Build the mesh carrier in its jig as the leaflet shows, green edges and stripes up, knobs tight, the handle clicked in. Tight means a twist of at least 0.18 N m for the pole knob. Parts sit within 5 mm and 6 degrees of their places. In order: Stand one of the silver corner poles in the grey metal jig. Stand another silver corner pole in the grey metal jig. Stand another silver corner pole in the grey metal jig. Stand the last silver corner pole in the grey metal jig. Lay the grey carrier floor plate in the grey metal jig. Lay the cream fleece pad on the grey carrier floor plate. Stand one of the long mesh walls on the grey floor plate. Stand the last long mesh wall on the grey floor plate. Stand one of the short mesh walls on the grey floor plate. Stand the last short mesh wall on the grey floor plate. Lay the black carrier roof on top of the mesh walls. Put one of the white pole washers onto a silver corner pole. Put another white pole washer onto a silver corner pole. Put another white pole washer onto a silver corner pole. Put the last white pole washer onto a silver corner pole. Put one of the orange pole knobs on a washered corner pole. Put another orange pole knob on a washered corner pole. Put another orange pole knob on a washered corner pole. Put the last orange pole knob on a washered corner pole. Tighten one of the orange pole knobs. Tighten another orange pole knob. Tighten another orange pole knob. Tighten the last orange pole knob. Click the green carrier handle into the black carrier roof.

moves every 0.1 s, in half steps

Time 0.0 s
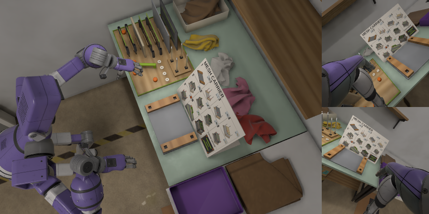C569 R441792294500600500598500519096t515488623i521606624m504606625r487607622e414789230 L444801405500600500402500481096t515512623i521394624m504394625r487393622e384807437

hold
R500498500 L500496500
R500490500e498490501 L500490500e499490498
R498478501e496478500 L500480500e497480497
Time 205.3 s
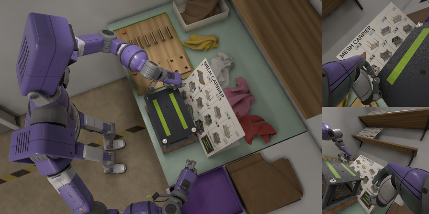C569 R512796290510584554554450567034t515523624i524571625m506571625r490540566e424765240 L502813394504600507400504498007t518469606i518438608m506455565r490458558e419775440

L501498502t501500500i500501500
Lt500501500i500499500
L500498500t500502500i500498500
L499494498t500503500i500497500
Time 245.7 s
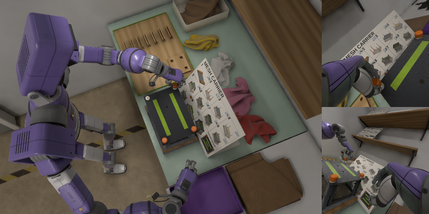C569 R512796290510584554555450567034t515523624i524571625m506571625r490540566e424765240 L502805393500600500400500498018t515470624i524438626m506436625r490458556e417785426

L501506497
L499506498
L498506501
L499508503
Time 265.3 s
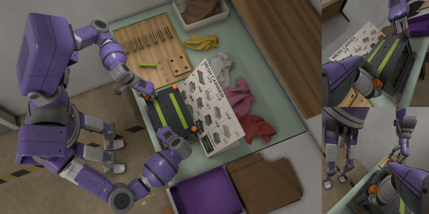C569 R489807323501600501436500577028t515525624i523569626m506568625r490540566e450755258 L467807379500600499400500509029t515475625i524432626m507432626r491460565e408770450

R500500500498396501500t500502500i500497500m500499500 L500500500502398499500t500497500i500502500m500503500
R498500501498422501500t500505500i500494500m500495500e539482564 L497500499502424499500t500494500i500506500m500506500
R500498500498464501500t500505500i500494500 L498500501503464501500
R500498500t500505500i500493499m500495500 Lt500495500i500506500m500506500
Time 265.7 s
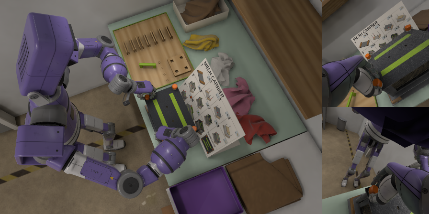C569 R489807323500600501409500541021t515528625i524564626m506564625r490540566e458752270 L467807379500600499407500464021t515472625i524436626m507435626r491460565e413781436

R498500501498498501500t500502499i500497499m500499499 Lt500500499m500501499
Rt501511497i499494498m500496498r500500498 Lt501491498i499504499m499505498
Rt502520494i499491497m500492497r500500497 Lt501482494i499507497m499508496r500500498
R500500500500502500500t502523492i498489496m500490496 L500500500502502499500t502474491i498510496m499512495r500500497
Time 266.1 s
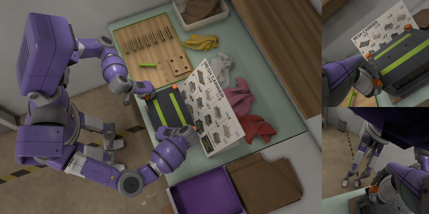C569 R489807323500600500409500540018t516530624i524563626m506564625r490540564e458752270 L467807379500600500407500464018t515470624i524438625m506437625r491460565e413781436

R500500500500536500500r500500497 L500500500500536500500
R500500500500580500500t502522492i498488496m499489495r500500497 L500500500500578500500i498511496r500500497e479444579
R500498500500606500500m499489496 L500500500500600500500t502478492r500500497
R500500500500608500500r500500497 L498498501498604501500
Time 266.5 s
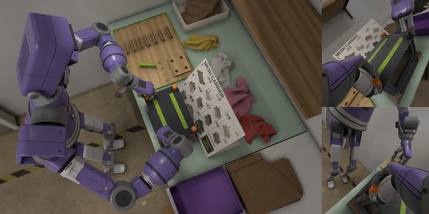C569 R488807323500600500447500585017t515530624i524562625m506563625r490540561e452755260 L467808379500600501402500520017t516469624i524438625m506437625r491460561e410772448

R502500499500610500500e438498418 L498498501498606501500r500500497
R500498500502608499500 L500500500498604501500
R500498500502604499500r500501497 L500500500498602501500t500478492r500499497
R500500500502598499500 L501498502496596502500
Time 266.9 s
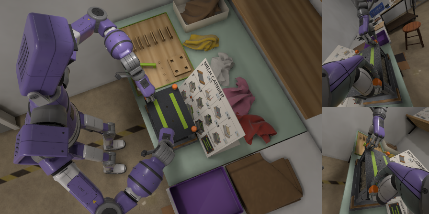C569 R488807323500600499521501598017t515530624i524562625m506563625r490541558e440754245 L466808379500600501443499582017t516470624i524438625m506437625r491459558e409757458

R500500500502594499500 L503498501496594502500
R500500500502592499500r500501499 L503498501498600501500r499499499
R500500500500594500500 L502498499498602501500
R500500500500598500500 L502498499498602501500
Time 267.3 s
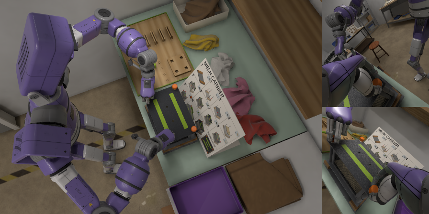C569 R488807323499600500579501561017t515530624i524562625m506563625r490542556e434757241 L467808379500600500512500599017t516470624i524438625m506437625r490458556e419755455

R501500502499602498500 L501498497501602502500r500498499
R501498502499608498500 L501498497501606502500
R502498499499610498500 L501498497500608500500
R502498499497610499500t502521493r500501500e530556596 L499498498500608500500t500479493m500510496e569490433
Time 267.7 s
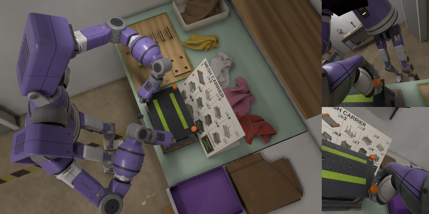C569 R489807323500600501599500486017t515530624i524562625m506563625r490542556e436770253 L467808379500600499579500561017t516470624i524438625m506437625r490456555e434757442

R498500501498586501500t501510497i499494498m500495498 L499498498503584501500t500490497i499505498m500505498
R499500503498544501500t500499500i500501500m500500499r500499500 L500498500503542501500t500501500i500499500m499500500
R498500501498488501500m500501500r500499500 L500500500502488499500m500499500
R500500500498430501500t500499500i500502500m500502500 L499500498500434500500t500501500i500499500m500498500
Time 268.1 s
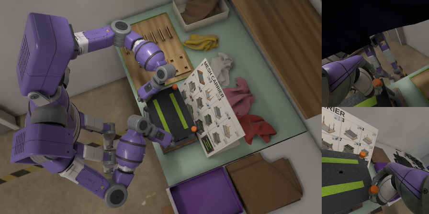C569 R489807323500600500596500471021t515528624i525564625m506564625r490542556e439775263 L467807379500600500587500550021t516472624i524436625m505436626r490456555e439756436

R499500498498398501500t500499500i500502500m500502500e478444409 L497500499500404500500t500501500i500498500m500498500
R497500499500392500500t500497500i500503500m500504500 L498500501500396500500t500502500i500496500m500497500
R498500501500390500500 L501500502500394500500t500503500
R498500501501392502500m500501500 L501500502499396498500t500502500e428490560
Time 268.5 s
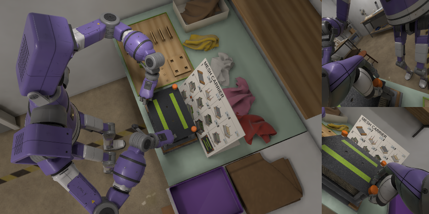C569 R488808323500600498587501549027t515526624i525567625m506568625r490542556e434763245 L467808379500600501527499596027t515474624i524433625m505433626r490456555e426757449

R499500498503398501500i500502500r500499504 L500500500499396498500
R501498497504404500500m500500501r500499505 L499500498497396499500r500502504
R502498499503406501500i499501500m500501500r500500507 L499500498497398499500m501499500r500501505
R503498501502408499500r500499506 L499500498499404498500r500501505
